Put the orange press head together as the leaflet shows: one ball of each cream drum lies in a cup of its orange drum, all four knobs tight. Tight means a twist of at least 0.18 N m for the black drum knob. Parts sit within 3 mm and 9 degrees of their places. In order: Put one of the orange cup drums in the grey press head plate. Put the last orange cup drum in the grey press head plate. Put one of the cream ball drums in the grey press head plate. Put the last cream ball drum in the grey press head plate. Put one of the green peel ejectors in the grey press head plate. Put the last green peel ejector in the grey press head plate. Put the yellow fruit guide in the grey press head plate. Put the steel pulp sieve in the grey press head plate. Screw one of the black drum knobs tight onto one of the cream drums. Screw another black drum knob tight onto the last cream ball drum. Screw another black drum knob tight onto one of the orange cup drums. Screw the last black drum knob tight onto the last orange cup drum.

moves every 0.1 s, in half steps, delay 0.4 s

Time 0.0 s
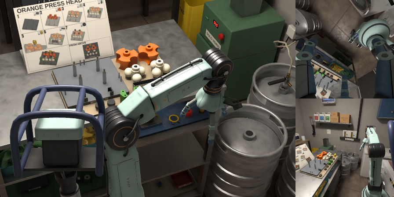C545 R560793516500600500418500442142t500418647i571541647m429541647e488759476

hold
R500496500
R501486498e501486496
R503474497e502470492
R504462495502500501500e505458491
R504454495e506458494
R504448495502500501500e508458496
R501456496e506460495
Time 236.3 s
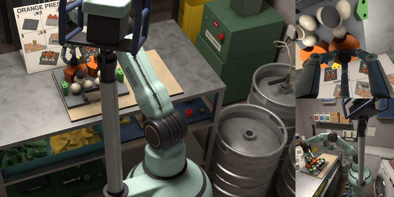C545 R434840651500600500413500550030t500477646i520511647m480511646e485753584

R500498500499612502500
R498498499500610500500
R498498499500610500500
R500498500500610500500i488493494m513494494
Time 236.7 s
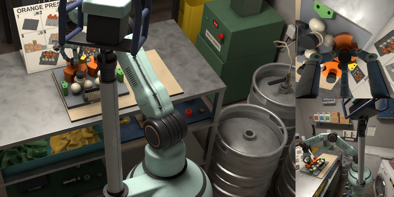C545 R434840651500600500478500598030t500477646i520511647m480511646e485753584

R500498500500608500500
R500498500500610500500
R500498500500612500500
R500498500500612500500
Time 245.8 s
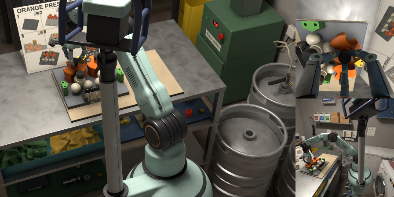C545 R434840651499600500521500598030t500477646i519512647m480512646e485753584

R500498500500610500500
R500496500500612500500
R501496498500608500500
R501498498500610500500
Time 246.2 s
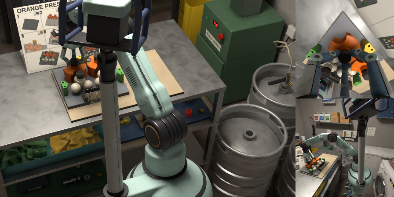C545 R434840651500600500586500551030t500477646i519511647m480512646e485753585

R499496497500584500500
R498496499500538500500
R500498500500510500500
hold
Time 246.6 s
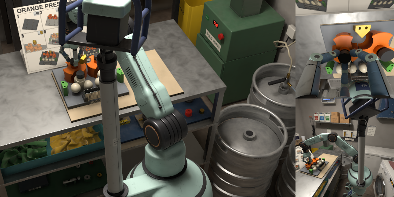C545 R434840651500600500596500471030t500477646i520511647m480511646e485753585

hold
hold
Rt500507497i491494496m507494496
R499494497
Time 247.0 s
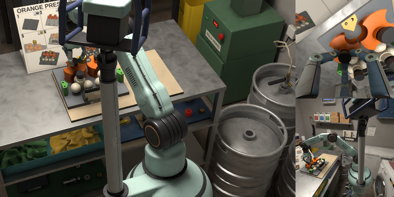C545 R434840651500600500577500437030t500477646i520511647m480512646e485753585

hold
Rt500509497i490494495m508493496
Rt500510497i488493495m509493496
Rt500511496i487493494m510492495
Rt500508497i489494496m508494496
Rt500503499i496498499m503498499
Rt500499500i501500500m499501500
R500498500500498500500t500496500i503501500m497501500
R500500500500490500500t500495499i504502499m495502499
R500500500500454500500t500494500i505503499m494503500
R500500500500414500500t500497500m497502500
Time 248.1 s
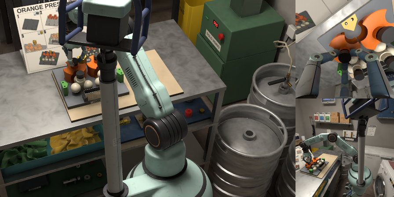C545 R434840651500600500577500437031t500476647i521512648m480512647e485753584

R500502500500400500500i502502500
R500502500500394500500
R500500500500394500500
R502498501500396500500
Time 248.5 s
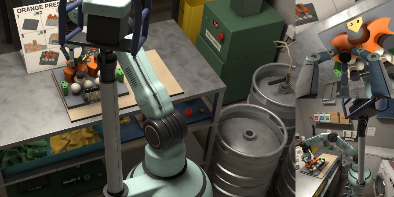C545 R434840651500600500591500458043t500470647i525514647m475514646e485753584

R502500501500396500500
R502500501500396500500
R500500500500394500500
R500500500500394500500
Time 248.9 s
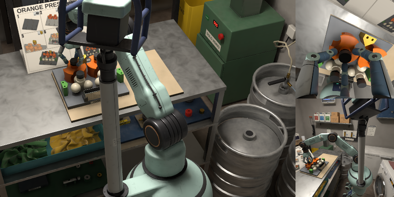C545 R434840651500600500593500535044t500470647i526515647m474515646e485753584

R500500500500396500500
R499500502500394500500
R498500499500396500500
R498500499500396500500
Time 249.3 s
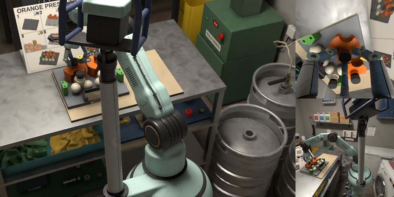C545 R434840651500600500540500592044t500470647i526515647m474515646e485753584

R500500500500396500500
R500500500500394500500
R501500498500394500500
R500500500500402500500
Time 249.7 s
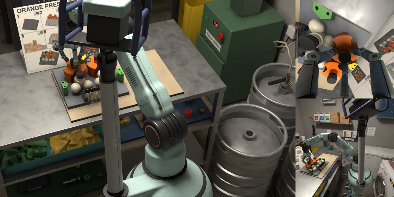C545 R434840651500600500461500592044t500470647i526515647m474515646e485753584

R500500500501440498500
R500500500501480498500
hold
hold
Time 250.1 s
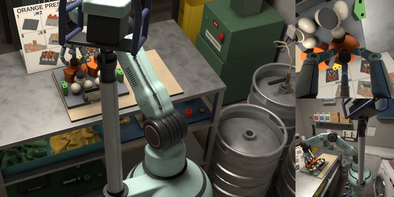C545 R434840650499600500407499536044t500470647i526515647m474515646e485753584

hold
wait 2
R500502500
hold
hold
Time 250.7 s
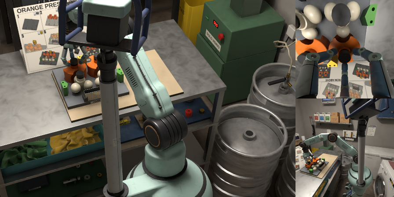C545 R434840651500600500402500520044t500470647i526515647m474515646e485753584

hold
Rt500506500i495497500m504498501
hold
Rt500506500i495497500m504498500
Rt500506500i495497500m505497500
Rt500501500i495497500m505497500
Ri497498499m501499499
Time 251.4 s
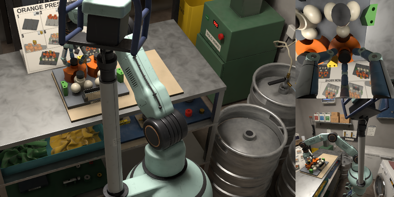C545 R434840651500600500402500520042t500471647i526515647m475514646e485753584

R500500500500522500500t500507497i493496496m507496496
R500500500500560500500t500514495i487492493m514492493
R500500500500584500500t500515494i484492492m516490492
R500498500499594502500t500512495i486493494m514491494
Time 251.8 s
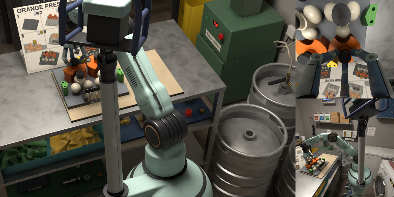C545 R434840651500600500402500520032t500476648i521512647m479512648e485753584

R499498502499596502500t500513494i484492492m515490492
R499498502500592500500t500514493i483490491m517488491
R500498500500594500500t500515493i482490491
R500498500500594500500
